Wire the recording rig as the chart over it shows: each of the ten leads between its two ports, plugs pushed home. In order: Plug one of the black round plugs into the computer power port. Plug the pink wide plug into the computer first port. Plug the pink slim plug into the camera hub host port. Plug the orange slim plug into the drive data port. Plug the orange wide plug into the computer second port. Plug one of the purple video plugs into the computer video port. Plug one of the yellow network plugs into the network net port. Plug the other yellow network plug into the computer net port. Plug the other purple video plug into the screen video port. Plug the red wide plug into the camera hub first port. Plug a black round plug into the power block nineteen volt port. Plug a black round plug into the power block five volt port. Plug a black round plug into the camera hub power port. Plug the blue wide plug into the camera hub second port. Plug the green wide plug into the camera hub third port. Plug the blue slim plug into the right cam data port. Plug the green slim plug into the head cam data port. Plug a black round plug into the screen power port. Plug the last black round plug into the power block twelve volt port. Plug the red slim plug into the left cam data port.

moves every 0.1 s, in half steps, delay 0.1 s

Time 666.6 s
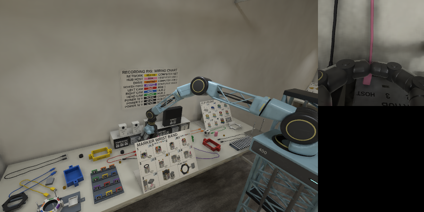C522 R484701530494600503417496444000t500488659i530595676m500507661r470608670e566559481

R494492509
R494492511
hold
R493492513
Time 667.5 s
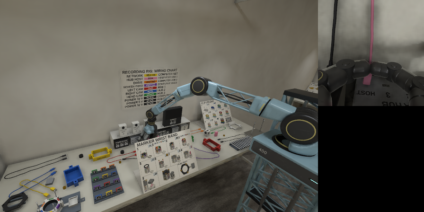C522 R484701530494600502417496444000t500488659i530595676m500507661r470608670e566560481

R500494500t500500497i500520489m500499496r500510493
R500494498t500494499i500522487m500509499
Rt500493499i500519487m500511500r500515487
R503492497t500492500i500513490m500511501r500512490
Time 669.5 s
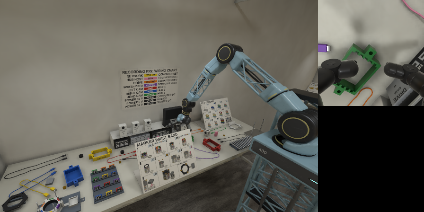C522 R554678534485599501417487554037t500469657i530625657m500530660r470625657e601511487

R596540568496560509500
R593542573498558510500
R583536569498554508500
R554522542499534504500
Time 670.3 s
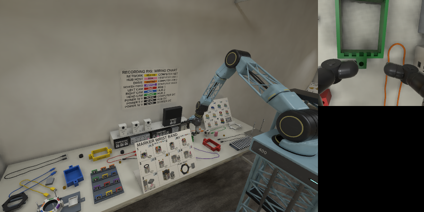C522 R578688553479597509459483590037t500469657i530625657m500530660r470626656e622519501

R535538491495500497500r500498502
R539546490
R535544491492500498500r500490510
R520538494r500494506
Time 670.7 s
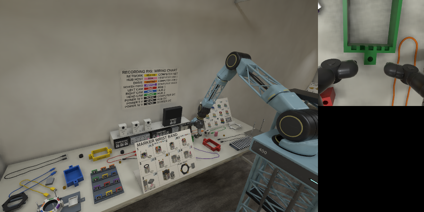C522 R585695552480598508459484590038t500469657i530625657m500530660r470627655e624522504

R505528497r500499501
R501524496
R498522500
R498514500
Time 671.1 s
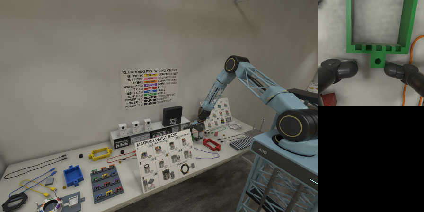C522 R586702551480598505459487590038t500469657i530625657m500530660r470625657e625528506

hold
hold
Rt500502500m500498500
Rt500505500m500495500
hold
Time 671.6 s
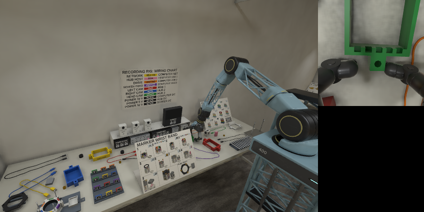C522 R586703551480598505459487590037t500469657i530625657m500530660r470624657e625530507

Rm500495500
Rt500503501m500495500
Rm500495500
Rt500503500m500495500
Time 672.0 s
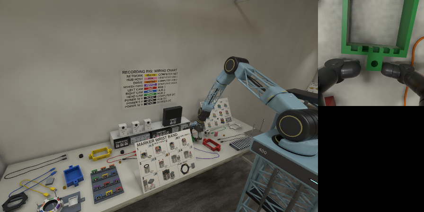C522 R586703551480598505459487590027t500473658i530625657m500524660r470624657e625530507

Rt500504500m500495500
Rm500495500
Rt500500499m500499500
Rt500500498i500499501m500497498
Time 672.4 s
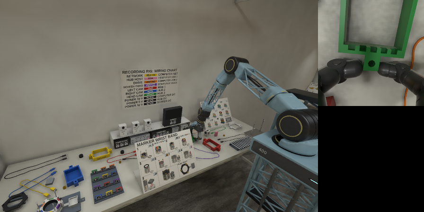C522 R586703551480598505459487590019t500476659i530625657m500519661r470624657e625530507

Rt500502498i500496504m500495497r500496503
Rt500504498i500491508m500494497r500491507
Rt500505498i500491507m500493497r500490508
Ri500492506r500493505
Ri500492506r500497502
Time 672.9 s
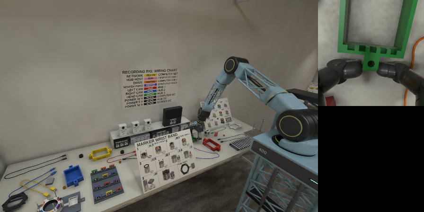C522 R586703551480598505459487590018t500476657i530617664m500517659r470612667e625530507

Rt500504499i500492505
Ri500492505r500501499
hold
Ri500493504
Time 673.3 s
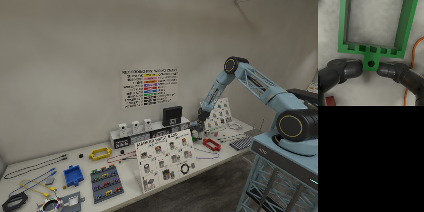C522 R586703551480598505459487590017t500477658i530607670m500517659r470605672e625530507

hold
Re483498494
Ri500496502e473498492
Re473498492
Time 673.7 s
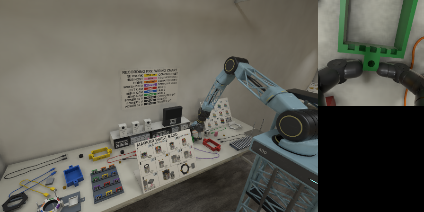C522 R586703551480598505459487590017t500477658i530601674m500517660r470603674e624530507

Re475498493
R502500500e473498490
Ri500498500e471500490
Re471500490
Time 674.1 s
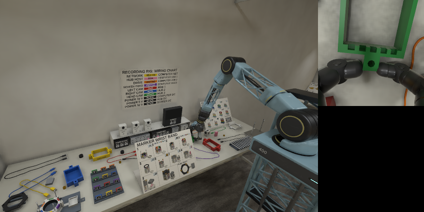C522 R586703551480598505459487590017t500477658i530598675m500517660r470603674e618529505

Ri500498501e470500489
Re468500489
Re464500486
Re462502486
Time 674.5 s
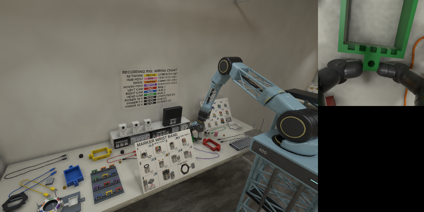C522 R586703551480598505459487590017t500477658i530596676m500517660r470603674e612529503

Re461504483
Re457506483
Re453506480
R504498501e461506483
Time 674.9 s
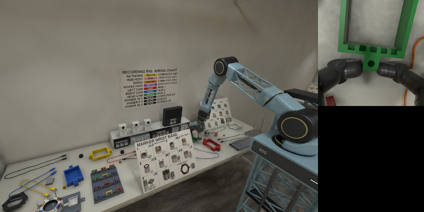C522 R586703551480598505459487590017t500477658i530595676m500517660r470603674e604530499

R515498499e487500493
R525498499
R533500501
R531500500
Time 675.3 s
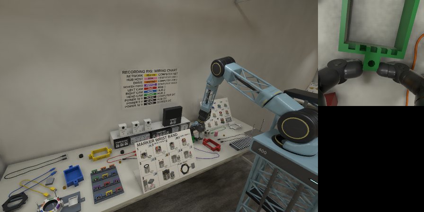C522 R589703551480598505459487590017t500477658i530595676m500517660r470603674e600530498

R529500498
R526498495
R515498495
hold
